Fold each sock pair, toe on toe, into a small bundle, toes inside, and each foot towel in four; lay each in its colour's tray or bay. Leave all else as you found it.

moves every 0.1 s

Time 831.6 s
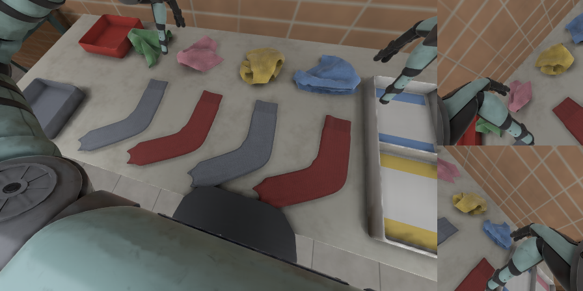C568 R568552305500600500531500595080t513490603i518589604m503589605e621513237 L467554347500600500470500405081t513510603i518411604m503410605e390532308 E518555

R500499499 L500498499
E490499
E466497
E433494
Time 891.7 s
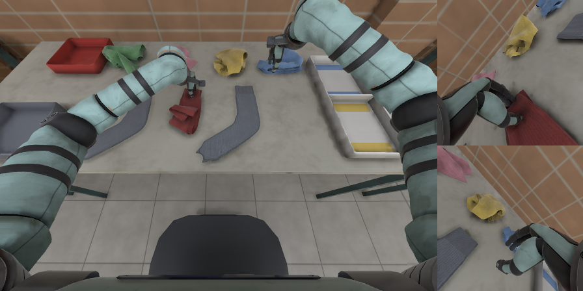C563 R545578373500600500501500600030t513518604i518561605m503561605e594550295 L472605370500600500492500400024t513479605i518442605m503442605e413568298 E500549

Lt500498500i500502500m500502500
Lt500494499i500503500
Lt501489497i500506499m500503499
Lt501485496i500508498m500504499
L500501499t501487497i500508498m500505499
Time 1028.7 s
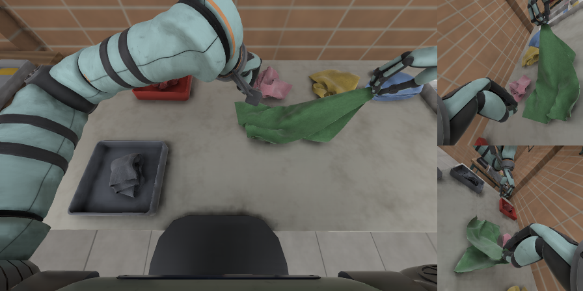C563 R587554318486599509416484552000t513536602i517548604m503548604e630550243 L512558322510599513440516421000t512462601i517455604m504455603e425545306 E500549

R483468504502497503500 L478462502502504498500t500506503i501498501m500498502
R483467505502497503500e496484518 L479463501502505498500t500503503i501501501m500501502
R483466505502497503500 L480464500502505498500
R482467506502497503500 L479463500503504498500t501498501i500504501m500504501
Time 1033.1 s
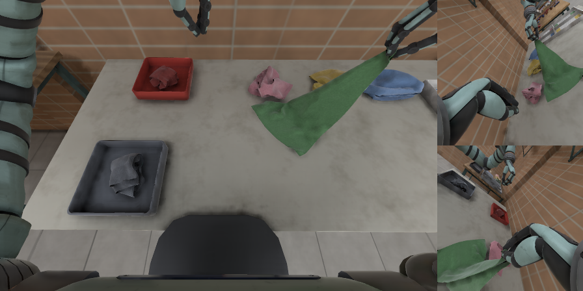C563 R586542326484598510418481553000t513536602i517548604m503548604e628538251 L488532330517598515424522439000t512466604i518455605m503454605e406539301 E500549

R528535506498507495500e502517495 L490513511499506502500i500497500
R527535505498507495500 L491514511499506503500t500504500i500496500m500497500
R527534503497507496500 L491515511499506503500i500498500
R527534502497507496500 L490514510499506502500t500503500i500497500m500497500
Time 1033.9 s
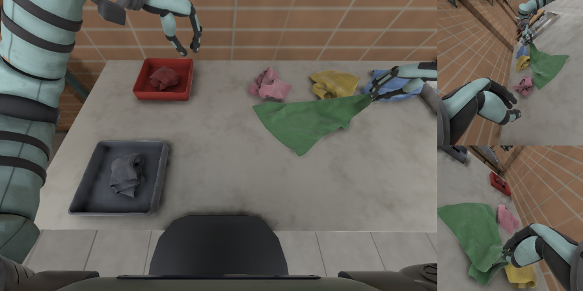C563 R611574330495600504430493571000t513536602i517548604m503548604e629553244 L481546341511599508412514454012t512473604i518448605m503448605e405551299 E500549

R526531501497506496500 L492514509499506502500t500503500i500498500m500498500
R526531501497506496500 L491514510499506503500t500502500m500498500
R524529501498507497500 L490514511499506503500t500502500i500498500m500498500
R514517501t501505498i500495498m500498499 L490513511499506502500
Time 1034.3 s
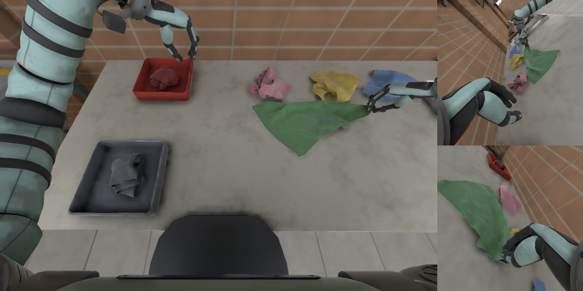C563 R622588331499600501436499577000t513536602i517548604m503548604e629558243 L477553346508600505408510462017t512475604i518446605m503446605e406555299 E500549

R503504500t500497501i500501500m500502501 L489512510499506502500t500502500i500498500m500498500
R499498499t499487502i500508501m500507501 L489513510499505503500
Rt499490502i500505501m500504501 L491514510499505503500t500502500i500498500m500498500
Rt499487502i500509501m500508501 L492514509499506502500
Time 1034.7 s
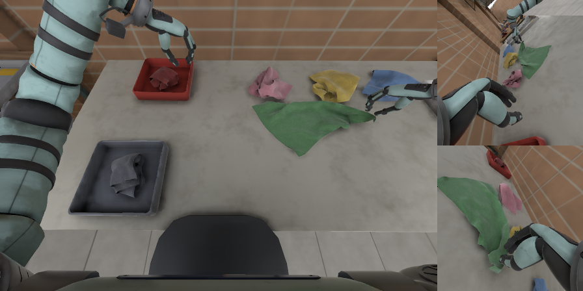C563 R623589331500600501437499577014t512527604i517553605m503553605e629559244 L473560351505600503405506471021t512477604i518444605m503444605e407556299 E500549

R500495498500501500500t500489500i500508500m500508500 L491515509499506502500t501502500i500498500m500498500
R503484494500508500500t500492500 L490515510499506502500
R505472490500514500500 L491514510500506503500t500502500i500498500m500498500
R504467488500516499500e506481485 L491513509500506503500t500502500e511504504
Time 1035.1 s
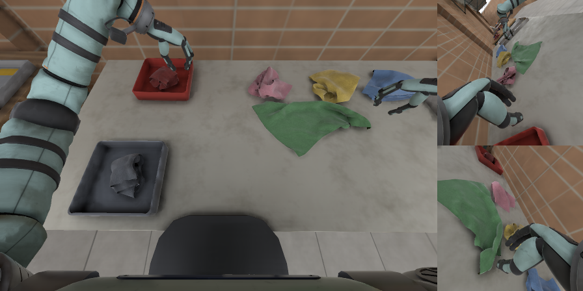C563 R625581328500600501448499586030t512518604i517560605m503561605e630554239 L469567355502600501402502480024t513479604i518442605m503442605e409558300 E500549

R503469489500515500500 L492511509499505502500
R501481494500509500500 L495507506
R500493498500503500500
hold
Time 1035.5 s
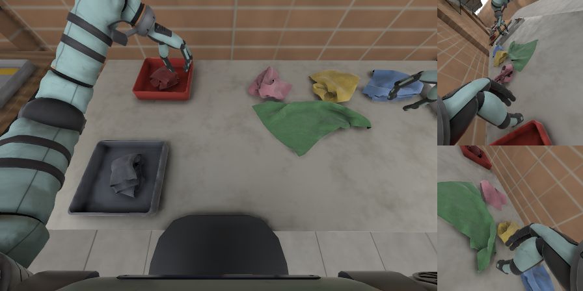C563 R626574327500600501459499591030t512518604i517561605m503561605e631549235 L468570358500600500401500483026t513480604i518442605m503441605e412559300 E500549

R499499498
hold
R499498498
hold
L499499499500501500500
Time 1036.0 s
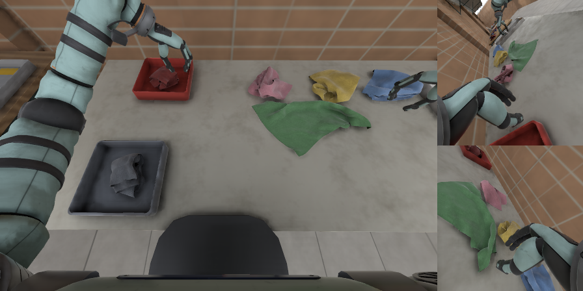C563 R626575327500600501459499591030t512518604i517561605m503561605e631550235 L468570358500600500401500483026t513480604i518442605m503441605e412559300 E500549

hold
hold
R499497498
B498493500
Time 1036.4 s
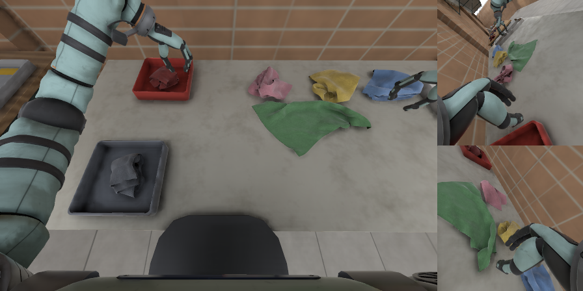C563 R626574326500600501459499591030t512518604i517561605m503561605e631549235 L468570358500600500401500484026t513480604i518442605m503441605e412559301 E500549

B495481500
B492469500
L506496497 B490458500
B488449500
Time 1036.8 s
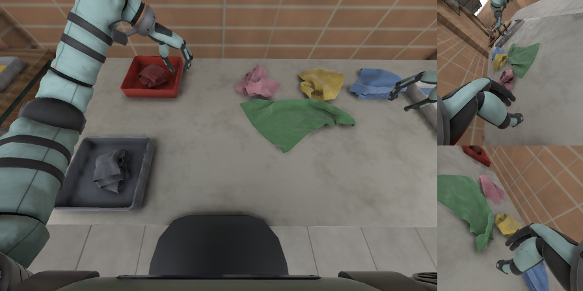C563 R626574326500600501459499591030t512518604i517561605m503561605e629550236 L468570358500600500401500484026t513480604i518442605m503441605e410559301 E500549

B486444499
R500499499 B485442499
B486444500
B487448500
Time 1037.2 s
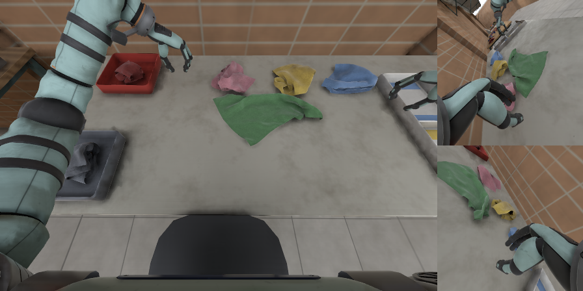C563 R625575326500600501459499591030t512518604i517561605m503561605e631549235 L467570358500600500401500484026t513480604i518442605m503441605e411559301 E500549

B489455499
B491465499
B494477500
B498490500
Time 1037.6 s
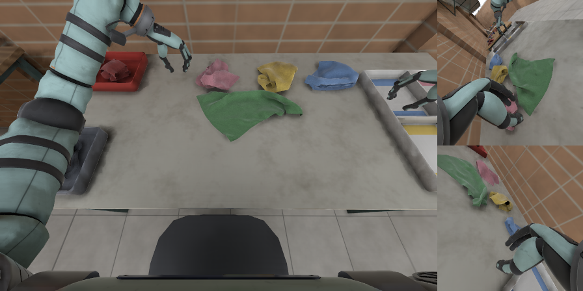C563 R624575327499600501459499591030t512518604i517561605m503561605e629549236 L466570358500600500401500484026t513480604i518442605m503441605e409559301 E500549

hold
hold
hold
hold
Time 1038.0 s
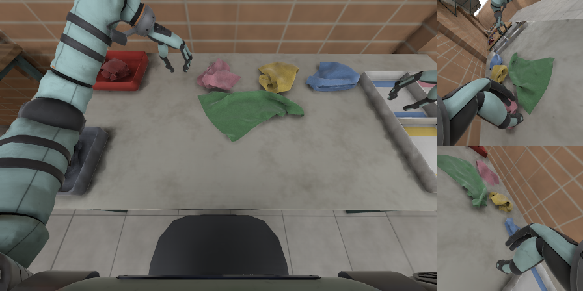C563 R626574326500600501459499591030t512518604i517561605m503561605e632549235 L467570358500600500401500484026t513480604i518442605m503441605e413559300 E500549

hold
hold
hold
R476501499500502500500 L500503500500501499500
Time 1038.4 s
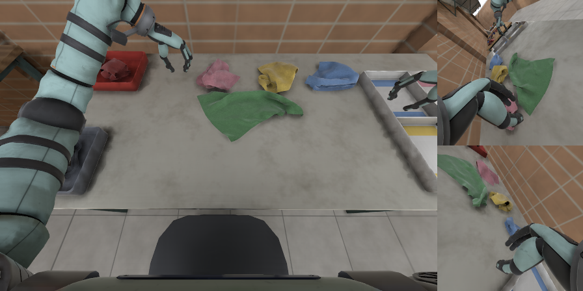C563 R624575327500600501459499591030t512518604i517561605m503561605e631549235 L468570358500600500401500484026t513480604i518442605m503441605e412559301 E500549

R456504499501504500500 L503506501500503499500
R450505498501504500500 L504508501500504500500
R450506496501504501500t500501500 L504508501500503500500
R450506496501504501500m500499500e500495505 L504508501500503499500
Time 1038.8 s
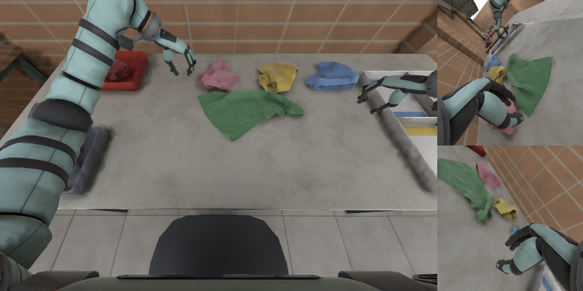C563 R603578326500600502465498594030t512518604i517561605m503561605e632548234 L470574359501600499401501489026t513480604i518442605m503441605e415560301 E500549

R450505496501504501500i500501500m500501500e499494510 L505508501501503499500
R450505497501504501500i500499500m500499500e498493515 L504508502501503499500
R450505497501504501500i500501500m500501500e496496522 L503507502500503499500
R450505496500504501500i500499500m500499500e495506527 L504509501500503499500
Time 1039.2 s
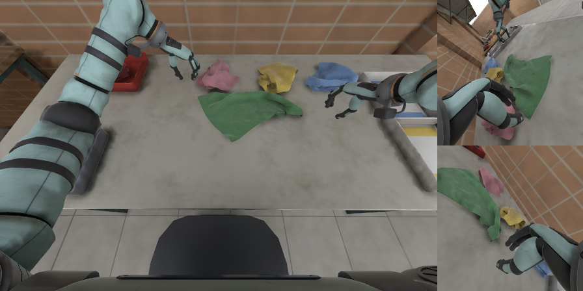C563 R581582326500600503472498596030t512518604i517561605m503561605e631545241 L472579360502600499400502494026t513480604i518442605m503441605e418562302 E500549

R450505496501504501500e492515532 L504509502500503499500
R450505496501504501500t501504499i500498500e488521536 L504509503500503499500
R450504496501504501500t500501500i500499500m500499500e485524539 L505508503500504500500
R450505495501504501500t500503500i500499500e479525542 L504507502501504500500
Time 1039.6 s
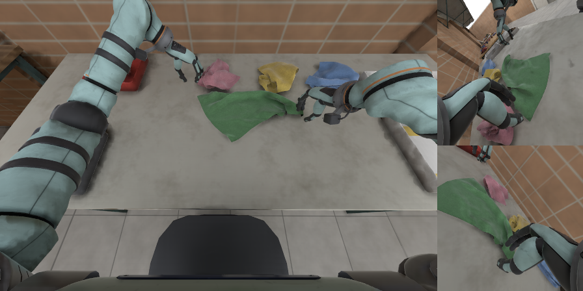C563 R559584324500600504478497598027t513520604i517559605m503560605e626552255 L474583362503600499400503500026t513480604i518442605m503441605e421563302 E500549

R450507495501504501500t500499500e474526543 L504508501501503499500
R449507495501504500500t500499500 L504507502500503499500
R449507495500504500500t500499500 L503508502500503499500
R451506496500504501500 L503508501500503499500
